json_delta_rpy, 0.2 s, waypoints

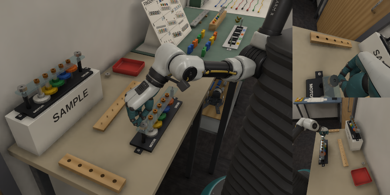R 510 -218 87, 0 -2 -100, 100 -2 0, 0, tips 13 51 116, 17 54 123, 7 45 63, -10 43 56, -22 41 51. Base. Camera 766 300 608, -38 -71 -59, -88 47 0

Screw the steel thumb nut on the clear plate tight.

{"arm": {"position": {"x": -3.4, "y": 2.6, "z": -1.3}, "rotation": {"roll": 0.1, "pitch": 0.5, "yaw": 0.1}, "thumb": {"thumb_x": 7.0, "thumb_y": 16.0, "thumb_z": -8.0}, "index": {"index_x": 7.0, "index_y": -31.0, "index_z": -19.0}, "middle": {"middle_x": 0.0, "middle_y": 0.1, "middle_z": 0.1}, "ring": {"ring_x": -0.3, "ring_y": -0.6, "ring_z": 0.0}, "little": {"little_x": 0.8, "little_y": -0.8, "little_z": 0.8}}, "base": {"forward": 0.3, "left": 0.2, "turn_left": 0.0}}
